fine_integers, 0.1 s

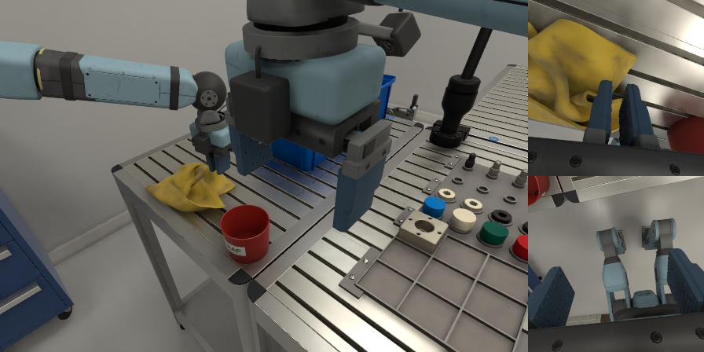R 508 60 306, 0 0 -100, 0 -100 0, 94. L 672 426 73, 0 1 -100, 17 -99 -1, 12. Camera 351 -69 456, 55 59 -59, 70 -71 -6
50796,5992,30568,-31405,22,-14,9400,67163,42623,7316,-31252,-2611,-29,1184

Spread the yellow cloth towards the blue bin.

50790,6016,30565,-31410,24,-14,9400,67453,42721,5916,-31247,-2666,-9,1184
